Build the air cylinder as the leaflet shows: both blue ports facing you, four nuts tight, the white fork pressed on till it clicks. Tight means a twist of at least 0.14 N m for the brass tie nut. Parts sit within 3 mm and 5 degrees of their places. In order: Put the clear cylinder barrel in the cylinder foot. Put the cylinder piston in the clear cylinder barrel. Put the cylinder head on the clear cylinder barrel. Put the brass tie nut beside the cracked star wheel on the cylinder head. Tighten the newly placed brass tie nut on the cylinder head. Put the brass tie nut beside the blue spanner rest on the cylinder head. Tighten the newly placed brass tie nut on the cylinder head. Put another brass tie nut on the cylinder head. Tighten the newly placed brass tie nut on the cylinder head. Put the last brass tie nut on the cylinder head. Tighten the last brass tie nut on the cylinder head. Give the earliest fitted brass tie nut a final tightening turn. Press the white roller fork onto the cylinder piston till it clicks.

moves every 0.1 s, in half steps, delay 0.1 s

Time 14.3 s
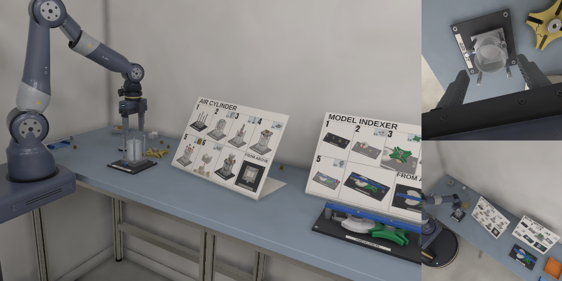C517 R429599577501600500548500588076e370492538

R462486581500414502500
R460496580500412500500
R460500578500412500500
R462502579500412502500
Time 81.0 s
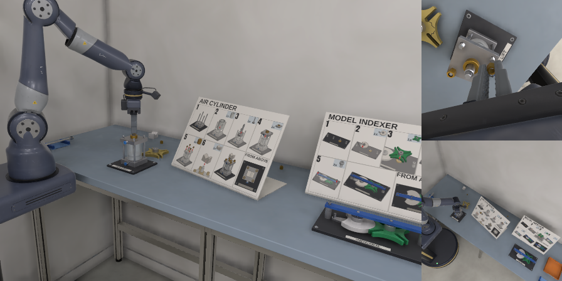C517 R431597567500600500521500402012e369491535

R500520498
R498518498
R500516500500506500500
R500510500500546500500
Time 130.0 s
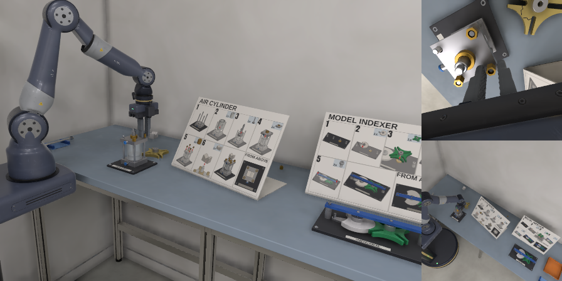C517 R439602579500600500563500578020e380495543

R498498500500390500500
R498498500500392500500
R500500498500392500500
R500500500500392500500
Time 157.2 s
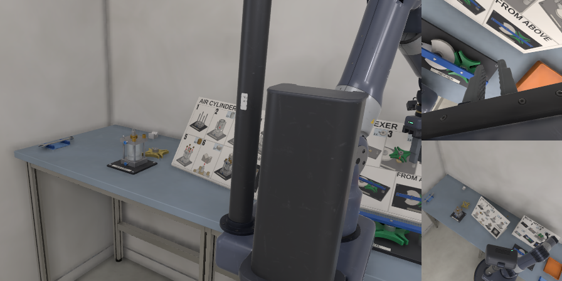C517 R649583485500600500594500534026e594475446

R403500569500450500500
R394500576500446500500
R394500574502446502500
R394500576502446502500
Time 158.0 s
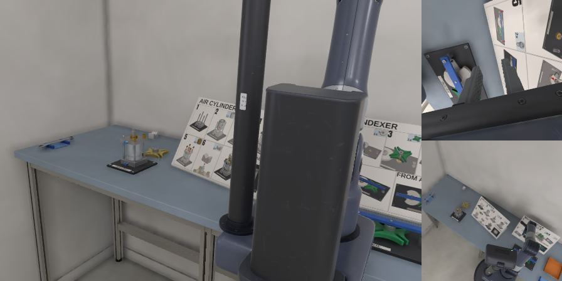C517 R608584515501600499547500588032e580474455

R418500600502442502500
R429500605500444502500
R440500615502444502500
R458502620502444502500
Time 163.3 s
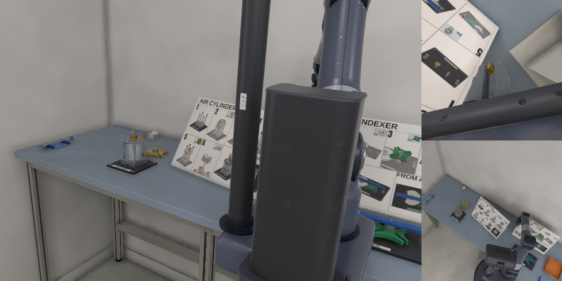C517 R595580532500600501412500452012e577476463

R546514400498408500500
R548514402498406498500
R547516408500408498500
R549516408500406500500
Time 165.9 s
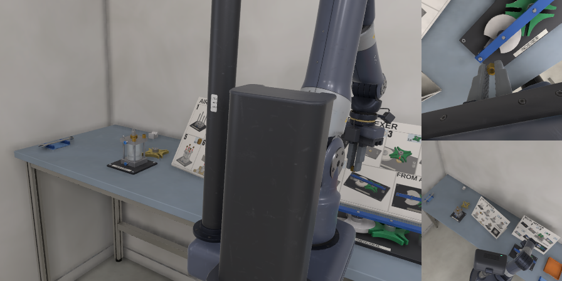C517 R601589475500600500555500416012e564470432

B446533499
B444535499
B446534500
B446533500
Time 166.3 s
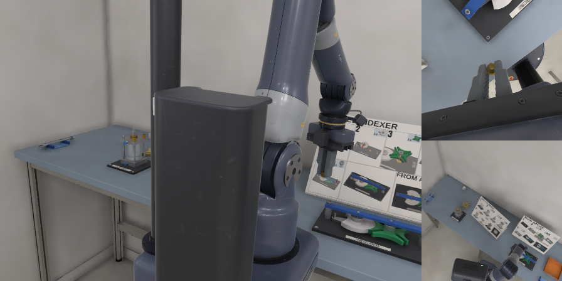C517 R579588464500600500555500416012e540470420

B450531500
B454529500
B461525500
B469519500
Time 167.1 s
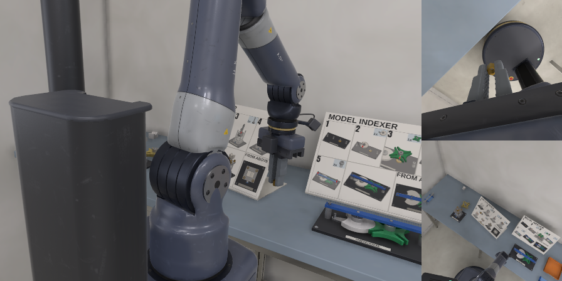C517 R544588446500600500555500416012e505470402

B503509500
B505515500
B507521500
B508528500
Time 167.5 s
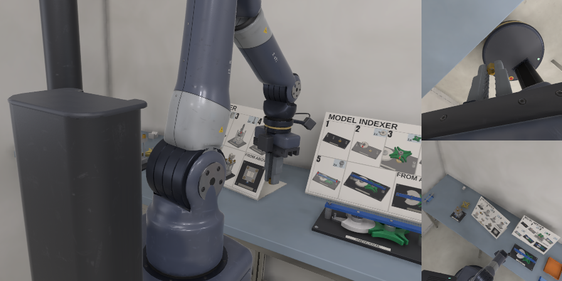C517 R541588450500600500555500416012e502470405

B510533500
B512538500
B513543500
B514548500
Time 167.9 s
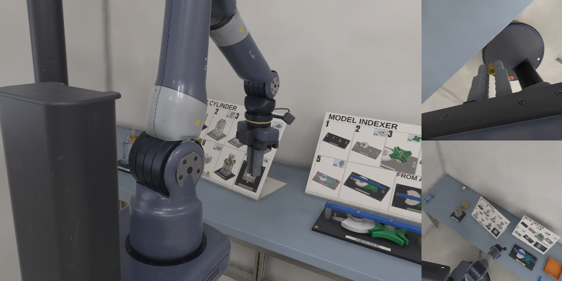C517 R532588460500600500555500416012e492470416

B516553501
B517556501
B518559500
B519563500
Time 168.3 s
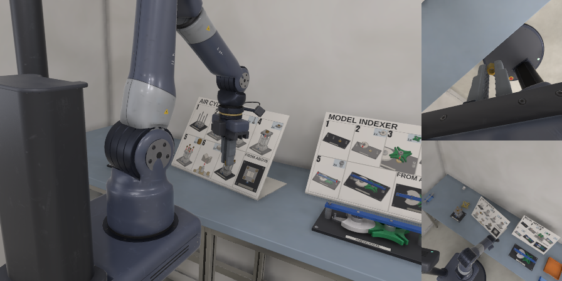C517 R513588480500600500555500416012e476470433

B519564500
B520566500
B521569501
B521568501
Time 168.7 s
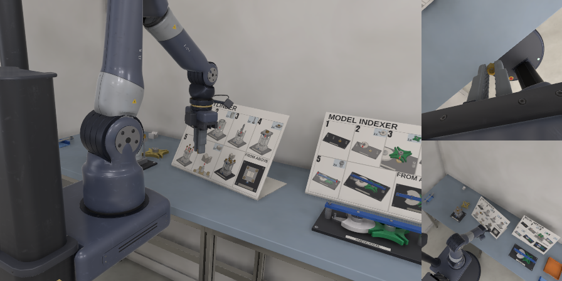C517 R493588503500600500555500416012e456470455

B521569500
B521569500
B520567501
B520567501
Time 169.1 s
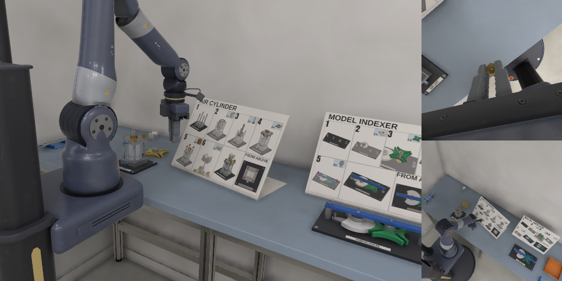C517 R471588526500600500555500416012e434470479

B519564500
B519563500
B518558500
B517555500
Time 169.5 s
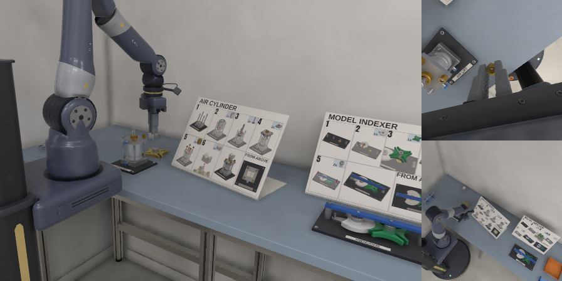C517 R451588548500600500555500417012e414470501

B515551500
B514546501
B513542501
B511536500
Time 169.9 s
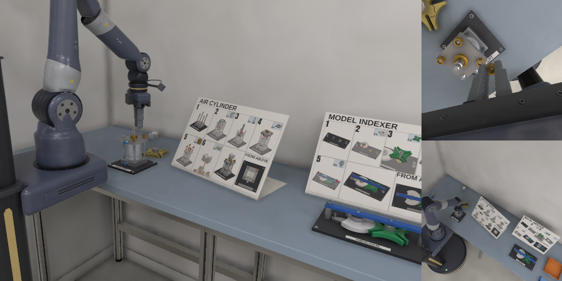C517 R435588565500600500555500417012e398470518

B509530500
B507524500
B506519500
B504513500
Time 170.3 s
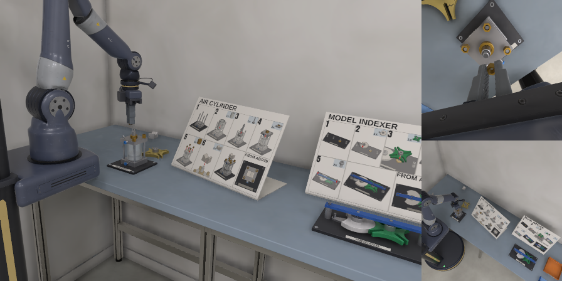C517 R427589574500600500555500417012e388470529

B502507500
hold
hold
hold
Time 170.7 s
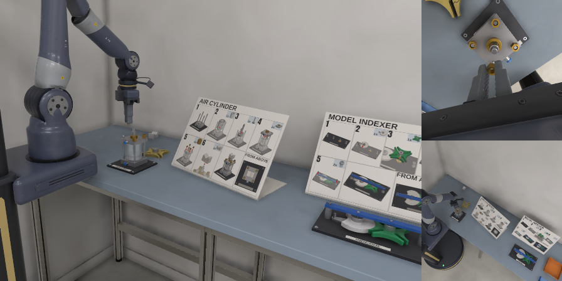C517 R425589576500600500555500417012e385470532

R490516495
R481532492
R479536492
R481534492
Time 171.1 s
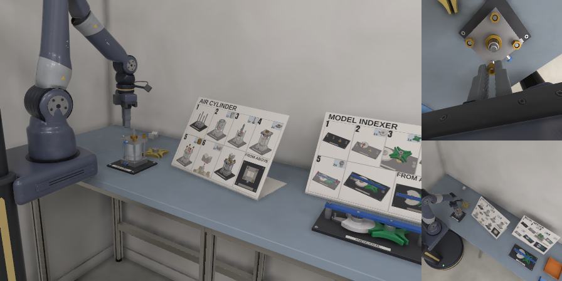C517 R422593575500600500555500417012e386471533

R488530495
R496526498
R500522498
R500518498500508500500
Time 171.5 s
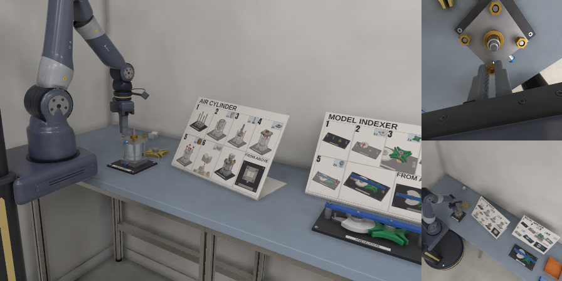C517 R420599575500600500555500417012e389472537

R502510498500546500500
R502510498500586500500
R502510500500606500500
R500510500498610498500
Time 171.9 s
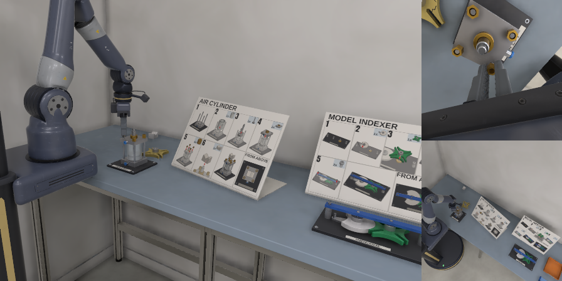C517 R420600574500600500515500401012e390472538

R500510500498610498500
R500510500500612500500
R500510500500612500500
R500510498500608500500
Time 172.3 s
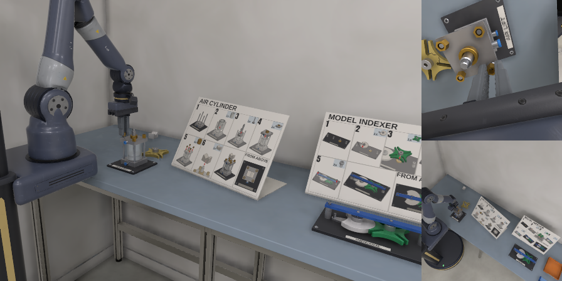C517 R420600574500600500437500422012e390472538

R500510500500610500500
R500510500500610500500
R502510500500612500500
R502510500500610500500
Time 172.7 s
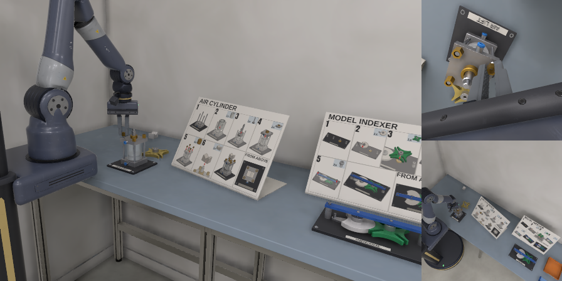C517 R420600574500600500400500494012e390472538

R502510500498610498500
R502506500498610498500
R504500498500610498500
R504498498500608500500
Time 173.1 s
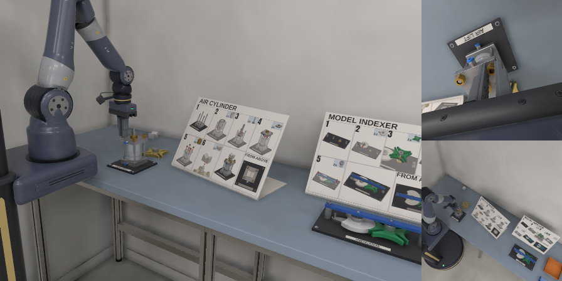C517 R420602574500600500429500570012e390473539

R504498498500606500500
R504498498500610498500
R504498498498610498500
R504498498498610498500
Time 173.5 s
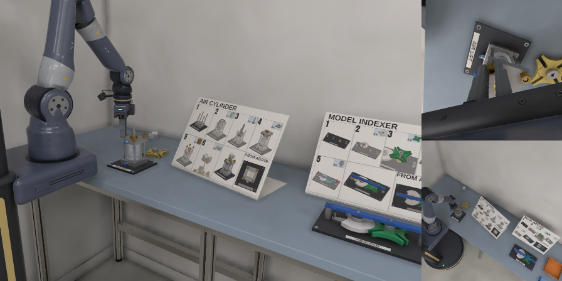C517 R419602574499600500503500600012e391472539

R504498498498608498500
R504498500500608498500
R504498500500610498500
R504498500498608498500
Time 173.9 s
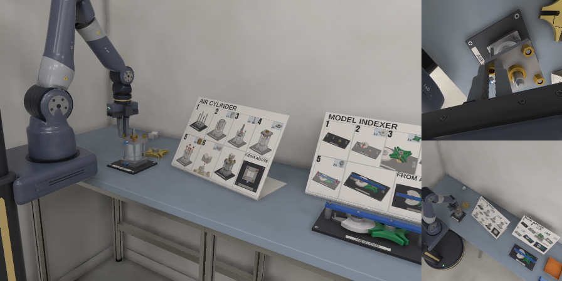C517 R420602574500600500575500566012e391472539

R504498500498610498500
R504498500500610498500
R504498500500610498500
R504498500500602500510
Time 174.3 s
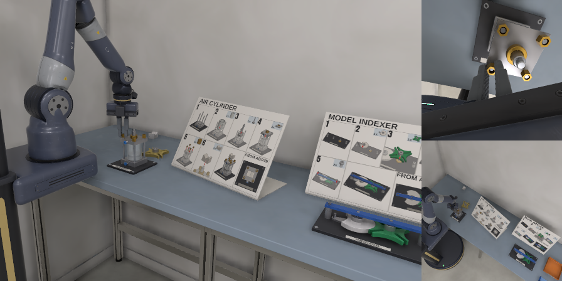C517 R420602574500600500599500489012e391472539

R504498500500562500508
R502498498498522498500
hold
R500500500500500500500
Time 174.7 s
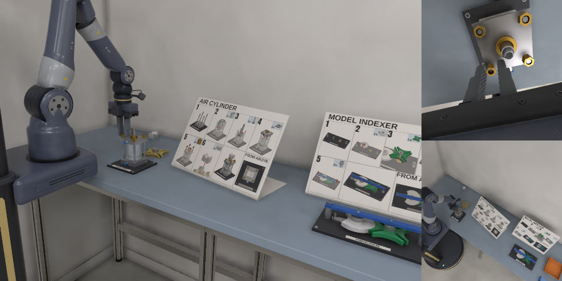C517 R420602575500600500588500452020e391472539

hold
hold
hold
R500500498500454500500
R500500498500408500500
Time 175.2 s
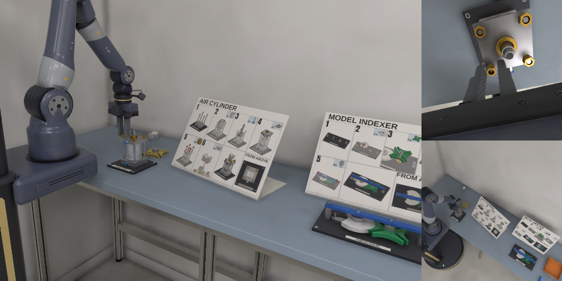C517 R420602575500600500588500452020e391473539

R500500498500390500500
R500500500502392502500
R500498500502392502500
R500498498500390500500
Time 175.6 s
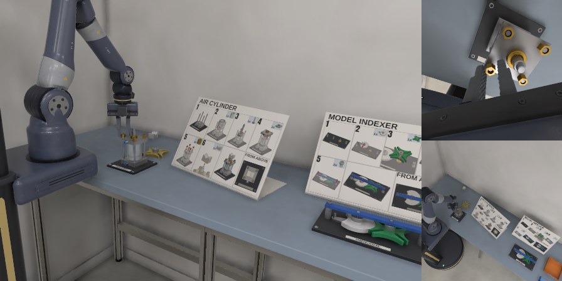C517 R420602575500600500597500525020e391473539

R500500498500392500500
R500500500500390500500
R502500500500392500500
R500500498500392500500
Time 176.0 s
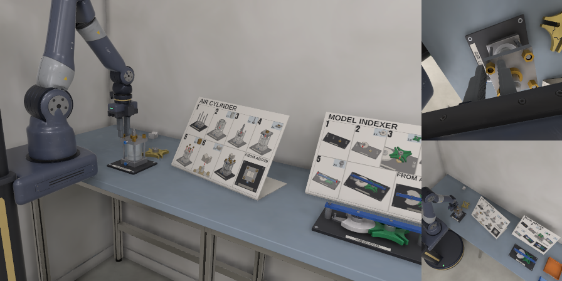C517 R420602575500600500546500589020e391472539

R500500498500392502500
R500500500500392502500
R500500500502392500500
R500500498502390500500
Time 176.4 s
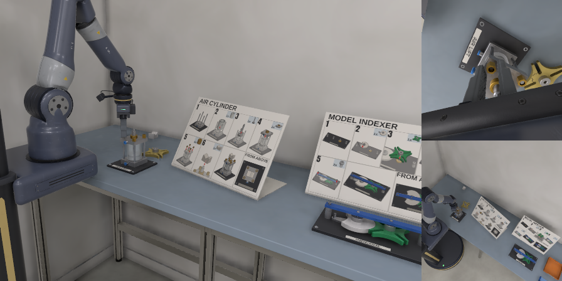C517 R420602575500600500476500597020e391473539

R500498498500390500500
R500500500500390500500
R500500500500392500500
R500500498500392500500
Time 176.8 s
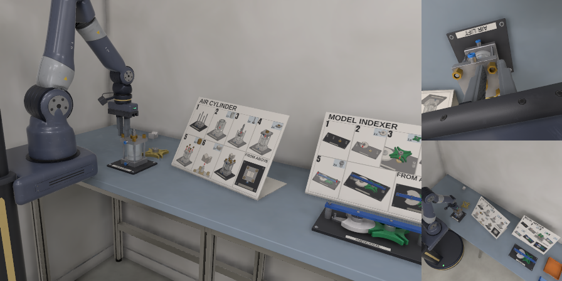C517 R420602575500600500407500538020e391472539

R500498498500394500500
R500500498500390500500
R500500500500392500500
R500500500500392500500
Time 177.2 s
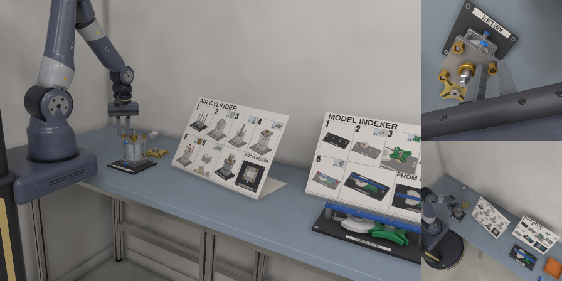C517 R420602574500600500410500457020e391472539

R502500500500392500500
R500500498500392500500
R500500498500392502500
R500498498500398502480
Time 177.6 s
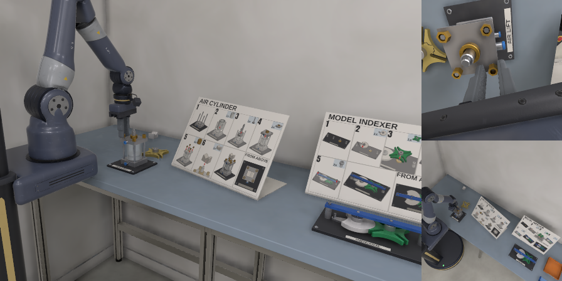C517 R420602575500600500470500405020e391473539

R500498500500436500500
R500500500500478500500
hold
hold
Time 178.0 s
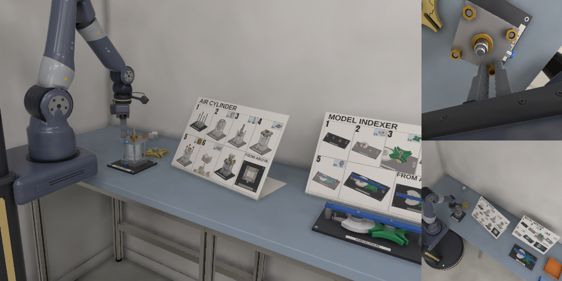C517 R420602575500600499519499402012e391473539

R500500498500546500500
R500500498500592500500
R500500500500606498500
R500500500500606498500
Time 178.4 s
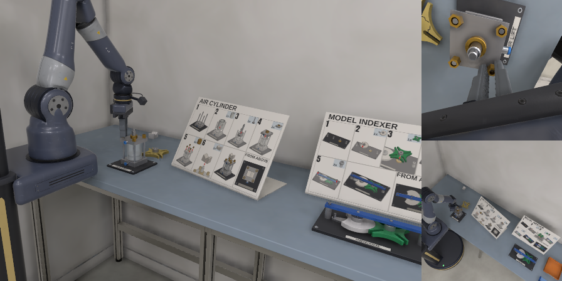C517 R420602574500600500485500401012e391473539

R500500500500608500500
R500500502500608500500
R502500502500608500500
R502500502500606500500
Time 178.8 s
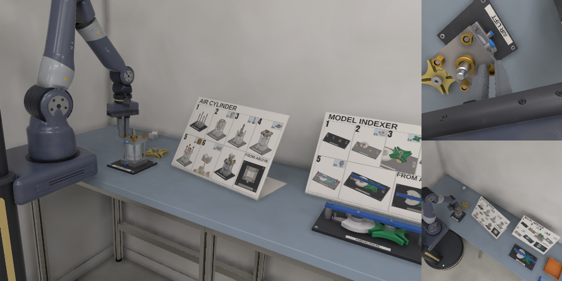C517 R420602574500600500417500444012e391472539

R502500502500608498500
R504500504500608498500
R504500504500606500500
R504500502500610498500
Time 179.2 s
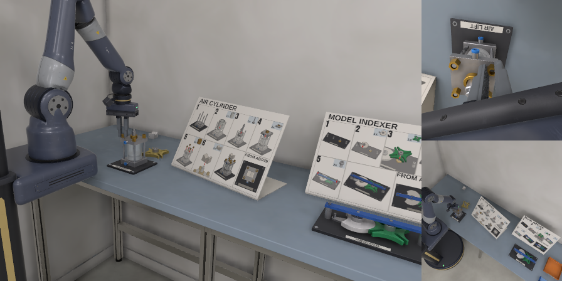C517 R419602574500600500401500512012e391472539

R506500503500608498500
R506500503500608498500
R506500503500608498500
R508500501500608498500
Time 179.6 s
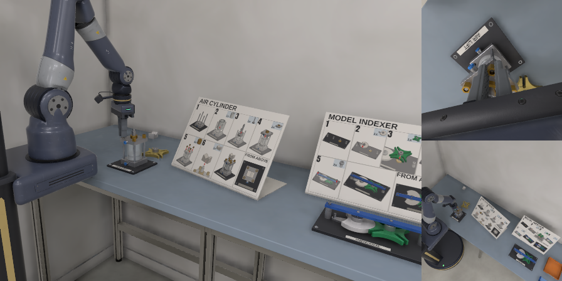C517 R419602574499600500451500587012e391472539

R508500501500608498500
R508500501498608498500
R508500499498610498500
R508500499498606498500
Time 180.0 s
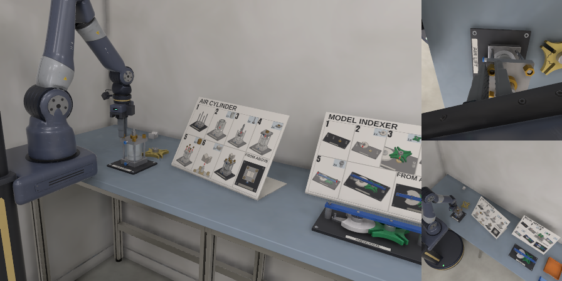C517 R419602575499600500521500598012e391473539

R506500499498608498500
R506500497498606498500
R506500497498606498500
R506500497498610498500
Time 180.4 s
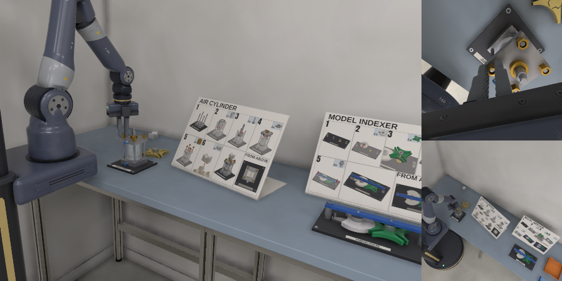C517 R419602575499600500591501542012e391473539

R504500496498606498500
R504500496498598500510
R502500496498560500508
R502500496498522498500
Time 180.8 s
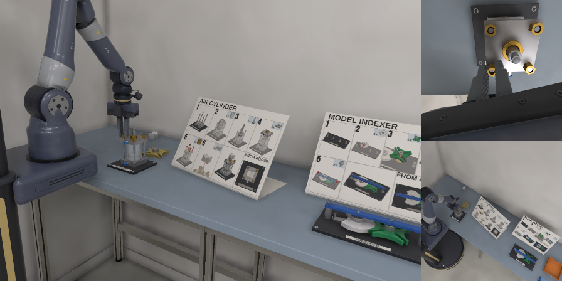C517 R420602575499600501593501464017e391473539

hold
R500500500500500500500
hold
hold
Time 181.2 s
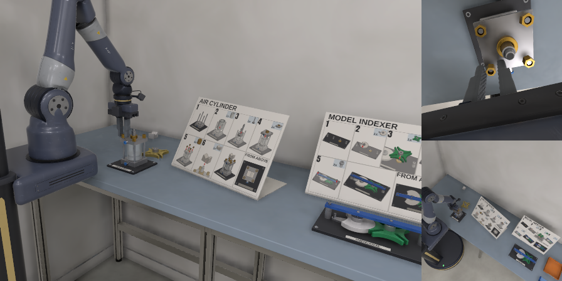C517 R420602574500600500589500455020e391473539

hold
R500498498500454500500
R500498498500408500500
R500500500500390500500
R500500500500390500500
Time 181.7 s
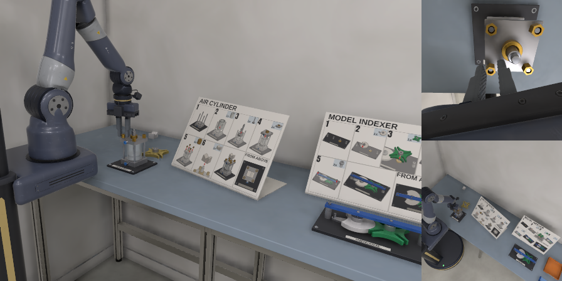C517 R420602574500600500599500487020e391473539

R500500500500390502500
R500500498500392502500
R502500498502390500500
R500500498502390500500
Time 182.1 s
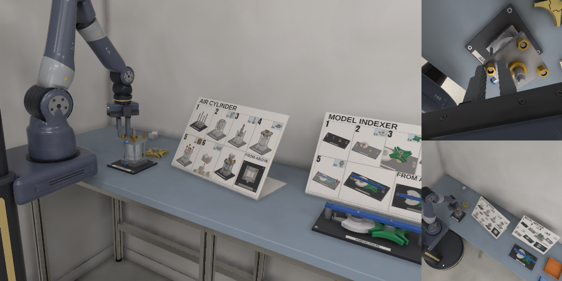C517 R420602575500600499576500565020e391473540

R500498500500390500500
R500498500500390500500
R500500498500390502500
R500500498500390502500
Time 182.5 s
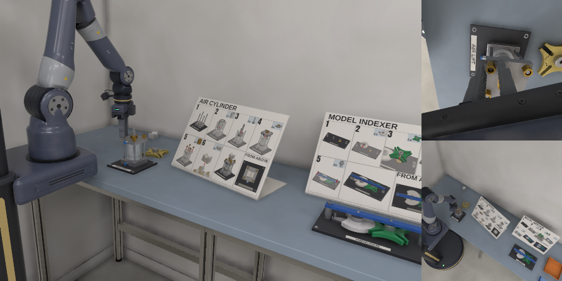C517 R420602575500600500503500600020e391473539

R500500500500392500500
R500500500500390500500
R500500498500390500500
R500500498500390500500
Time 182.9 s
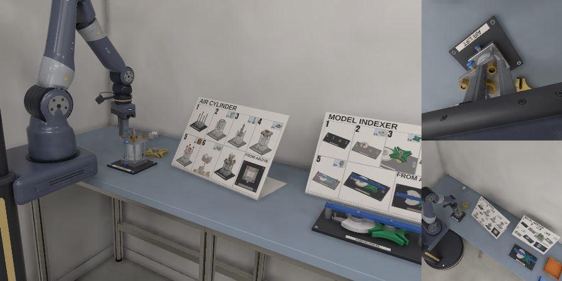C517 R420602575500600500436500577020e391473540

R500498498500390500500
R500498500500392502500
R500500500500394502500
R502500500502394500500
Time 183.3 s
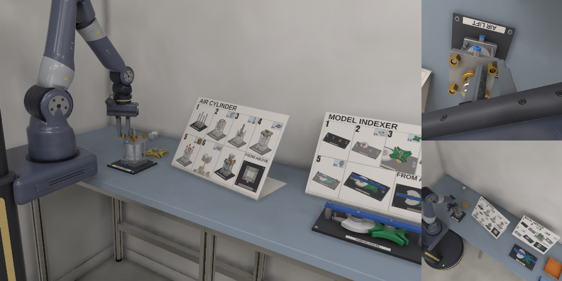C517 R420602574500600499400500492020e391473539

R500500498502390500500
R500500498500390500500
R500500500500392500500
R500500500500392500500
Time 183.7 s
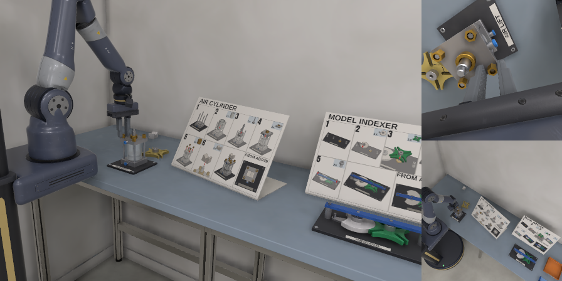C517 R420602574500600500438500421020e391473539

R500498498500392500500
R500498498500396500480
R500500498502434500500
R500500500500476500500
